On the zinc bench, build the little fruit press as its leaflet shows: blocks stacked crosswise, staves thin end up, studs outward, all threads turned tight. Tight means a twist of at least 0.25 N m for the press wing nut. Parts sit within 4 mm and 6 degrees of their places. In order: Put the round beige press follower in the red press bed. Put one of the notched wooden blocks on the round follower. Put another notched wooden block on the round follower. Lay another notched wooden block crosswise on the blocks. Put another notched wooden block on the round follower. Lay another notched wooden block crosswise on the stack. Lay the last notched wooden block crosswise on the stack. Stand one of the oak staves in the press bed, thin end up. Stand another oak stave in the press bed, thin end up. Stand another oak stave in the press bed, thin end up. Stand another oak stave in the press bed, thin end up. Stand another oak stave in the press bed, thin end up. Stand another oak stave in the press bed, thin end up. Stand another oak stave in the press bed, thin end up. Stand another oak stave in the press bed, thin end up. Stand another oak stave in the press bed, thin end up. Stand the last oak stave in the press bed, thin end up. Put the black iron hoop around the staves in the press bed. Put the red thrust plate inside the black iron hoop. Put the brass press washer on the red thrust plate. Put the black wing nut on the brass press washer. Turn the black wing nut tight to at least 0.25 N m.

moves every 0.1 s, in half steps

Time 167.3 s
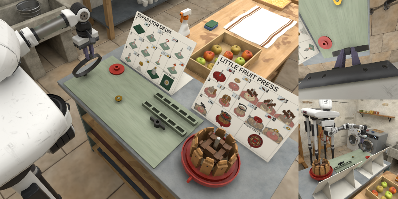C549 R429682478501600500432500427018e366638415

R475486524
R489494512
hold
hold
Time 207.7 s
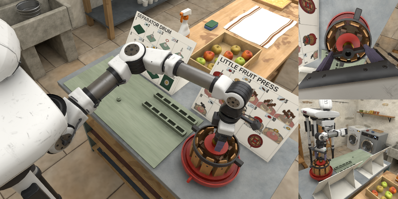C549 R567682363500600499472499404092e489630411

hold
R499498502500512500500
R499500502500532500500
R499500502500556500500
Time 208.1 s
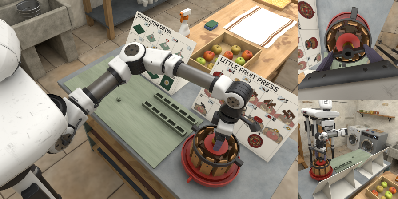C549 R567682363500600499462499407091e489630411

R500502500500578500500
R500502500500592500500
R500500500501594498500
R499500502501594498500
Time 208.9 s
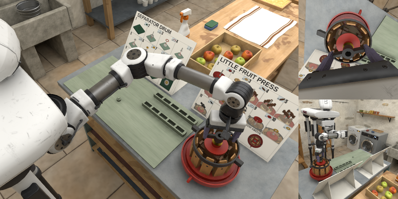C549 R567683363500600499402500522091e491636412

R499500502501594498500
R497498500501594498500
R497500500500594497500
R497500500500594497500
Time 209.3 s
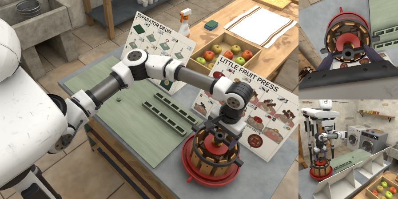C549 R567683363500600500438500579091e491638412

R497500500498594499500
R497498500498596499500
R497500500500596500500
R497500500500586500500
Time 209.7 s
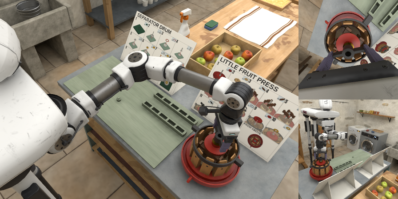C549 R567683363500600500495500600091e492640412

R497500500500570500500
R497500500500550500500
R497500500500524500500
hold
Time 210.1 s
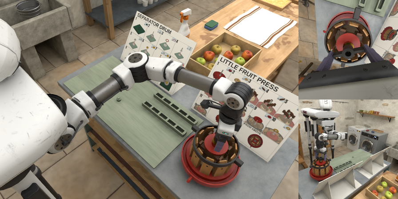C549 R567683363500600499532500595091e492641412

hold
R500498500500500500500
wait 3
R500500500500500500510
hold
hold
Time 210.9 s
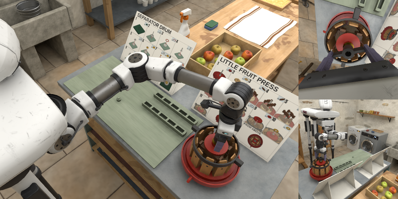C549 R567683363500600499533500595100e492641412

hold
hold
hold
R534500488500474500500
R565500468500448500500
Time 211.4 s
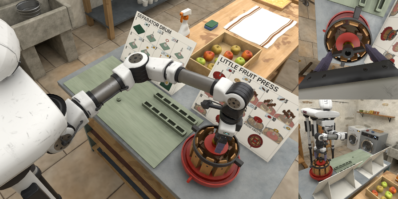C549 R570683363500600499526501597101e494641410

R561500433500438500500
R533500408500436500500
R502498410500436497500
R478500432500436497500
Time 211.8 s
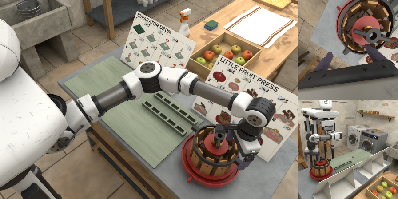C549 R577683346500600499480501598101e503639397

R458502477500436500500
R449502519500438500500
R460500562500438500500
R486500591500436500500
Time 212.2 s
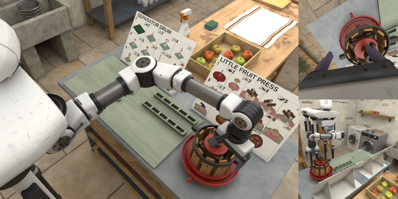C549 R569683348501600500439501579101e498638404

R527500602499436502500
R563502593499436502500
R587504561500436500500
R592502523503438500500
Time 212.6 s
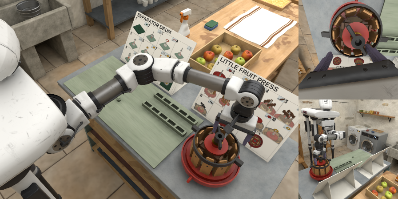C549 R579683366500600499409501542102e498638404

R572502483503438500500
R540502455501438498500
R492502450502438497500
R453500463502438497500
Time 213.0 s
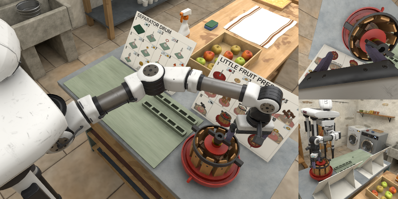C549 R588684360500600501400500497101e505637394

R423500501501436498500
R410500538498436499500
R425500576497436500500
R451500601499436502500
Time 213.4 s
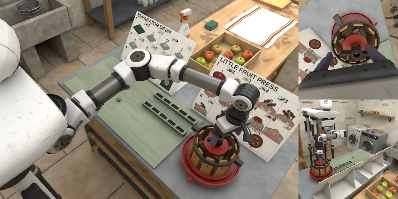C549 R572684366501600501412501452101e492635410

R493502601499438502500
R528502584499438502500
R550502547502438501500
R555502506502438501500
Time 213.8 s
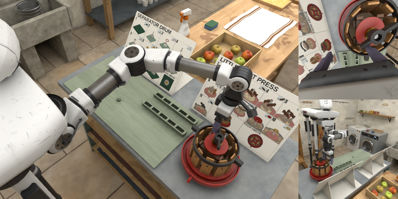C549 R575684383500600500443500418102e490634412

R533502462501438498500
R500502436501436498500
R455502430501436498500e486492512
R419500438500436500500
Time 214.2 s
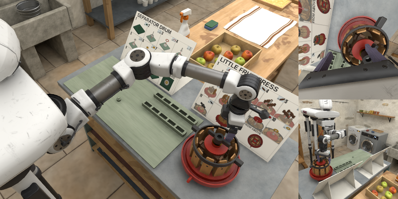C549 R575685373500600501486501401101e493633409

R394500472500438500500
R389500510497438500500
R410502546497436500500
R442502566499436502500
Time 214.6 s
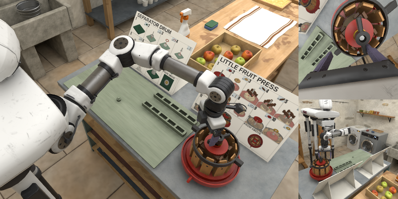C549 R555685373500600500532500405102e478629421

R490502565500438503500
R527502544499438502500
R553502502499436502500
R558502461500436500500
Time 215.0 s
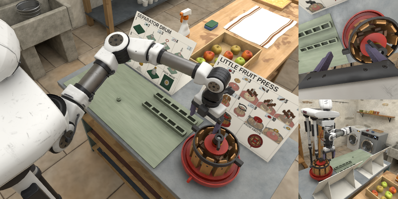C549 R558685381499600499571500430101e476627421

R539502419500438500500
R509502395501438498500
R468500395501436498500e520498483
R436500411500436500500e495504506
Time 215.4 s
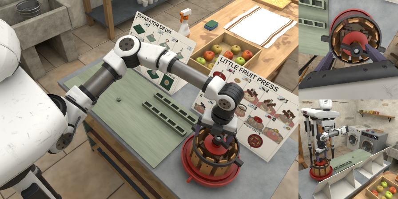C549 R560686362500600500595500469101e485625413

R419502451498438499500e474514528
R420502491498438499500e457506538
R447500528497436500500e454500536
R482500549499440502500
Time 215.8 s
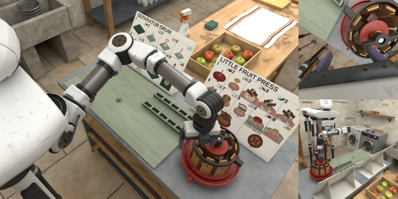C549 R545686358501600499599499515102e478626420

R512502551500462503500
R525502543
R505500541500498500500
R483500544
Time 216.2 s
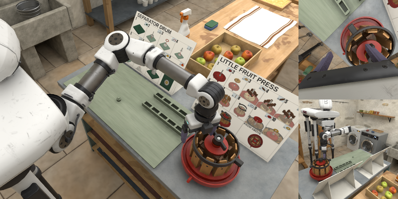C549 R547686368500600499595501532101e474626422

R495498544
R527500534
R558502515
R574502494
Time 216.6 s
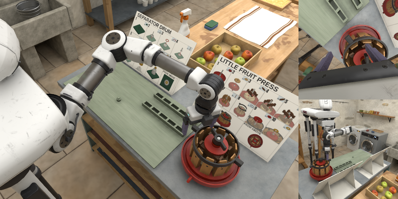C549 R552686375500600499595500532101e474627423

R576500471
R569500453
R549500449
R527500456
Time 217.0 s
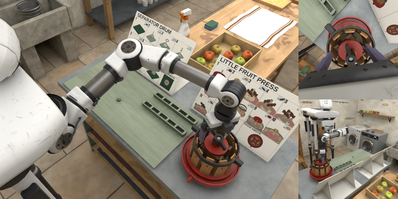C549 R566686367500600499595501531101e487628413

R509500474
hold
R501500498
hold
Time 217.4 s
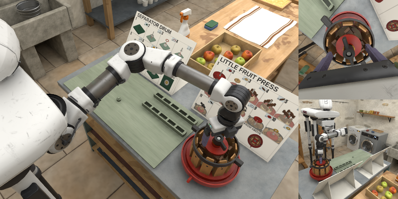C549 R567686363500600499595500532101e489628411

hold
hold
R501500498
hold
R503500500
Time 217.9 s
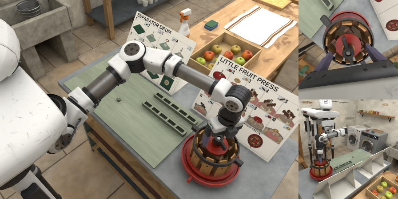C549 R567686363500600499595500532101e489628411

hold
hold
hold
R498500499500524500460
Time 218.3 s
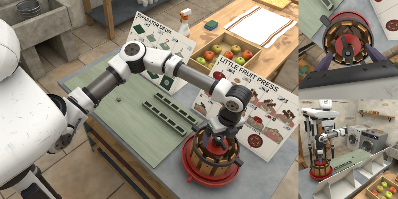C549 R567686363500600499595500532101e489628411

R500500500500550500460
R500500500500576500460
R501500498500594500500
R501500498500602500460
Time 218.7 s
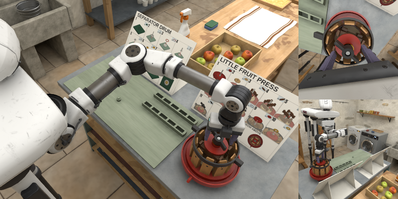C549 R567686363500600499596500472072e490631411

R500500500500604500463e504524505
R500500500500604500500
R500500500500600500500
R501500498501580498500
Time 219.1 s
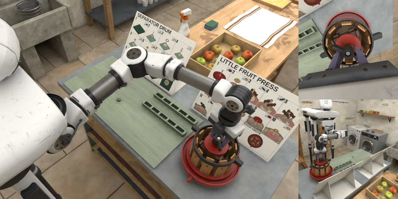C549 R567686363500600499552499415042e491635412

R500500500501556498500
R500500500500544500500
R500500500499542502500
R503500500500542500500
